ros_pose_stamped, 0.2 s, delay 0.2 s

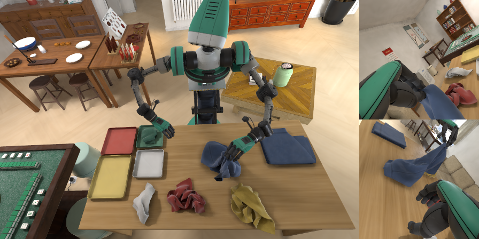R 458 -281 193, 9 15 -99, 49 85 17, 48, tips 15 15 124, 21 78 126, 4 79 125, -12 79 121, -28 80 110. L 675 44 293, 31 -53 -79, -39 68 -62, 0, tips 14 -38 125, 21 -52 126, 4 -51 126, -13 -47 122, -27 -49 110. Base. Camera 1068 -118 1108, -61 -8 -79, -1 100 -9
right_pose: {position: {x: 0.4581, y: -0.2808, z: 0.1931}, orientation: {x: 0.258, y: 0.962, z: 0.084, w: 0.023}}
right_gripper: {position: 0.0485}
right_thumb: {thumb_x: 0.0151, thumb_y: 0.0149, thumb_z: 0.1243}
right_index: {index_x: 0.0205, index_y: 0.0780, index_z: 0.1257}
right_middle: {middle_x: 0.0036, middle_y: 0.0787, middle_z: 0.1255}
right_ring: {ring_x: -0.0123, ring_y: 0.0789, ring_z: 0.1213}
right_little: {little_x: -0.0277, little_y: 0.0803, little_z: 0.1095}
left_pose: {position: {x: 0.6755, y: 0.0438, z: 0.2928}, orientation: {x: -0.244, y: 0.913, z: -0.316, w: 0.086}}
left_gripper: {position: 0.0000}
left_thumb: {thumb_x: 0.0141, thumb_y: -0.0383, thumb_z: 0.1248}
left_index: {index_x: 0.0213, index_y: -0.0520, index_z: 0.1262}
left_middle: {middle_x: 0.0037, middle_y: -0.0509, middle_z: 0.1259}
left_ring: {ring_x: -0.0125, ring_y: -0.0471, ring_z: 0.1216}
left_little: {little_x: -0.0271, little_y: -0.0492, little_z: 0.1096}
base: {forward: 0.0000, left: 0.0000, turn_left: 0.000}

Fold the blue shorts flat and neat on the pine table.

right_pose: {position: {x: 0.4580, y: -0.2808, z: 0.1930}, orientation: {x: 0.258, y: 0.962, z: 0.083, w: 0.023}}
right_gripper: {position: 0.0478}
right_thumb: {thumb_x: 0.0153, thumb_y: 0.0144, thumb_z: 0.1244}
right_middle: {middle_x: 0.0036, middle_y: 0.0788, middle_z: 0.1255}
right_ring: {ring_x: -0.0125, ring_y: 0.0796, ring_z: 0.1213}
right_little: {little_x: -0.0276, little_y: 0.0805, little_z: 0.1095}
left_pose: {position: {x: 0.6742, y: 0.0627, z: 0.2735}, orientation: {x: -0.261, y: 0.913, z: -0.300, w: 0.086}}
left_thumb: {thumb_x: 0.0200, thumb_y: -0.0758, thumb_z: 0.1052}
left_index: {index_x: 0.0190, index_y: -0.0289, index_z: 0.1152}
left_middle: {middle_x: 0.0048, middle_y: -0.0404, middle_z: 0.1195}
left_ring: {ring_x: -0.0125, ring_y: -0.0475, ring_z: 0.1218}
left_little: {little_x: -0.0271, little_y: -0.0491, little_z: 0.1096}
base: {forward: 0.0000, left: -0.0001, turn_left: 0.000}
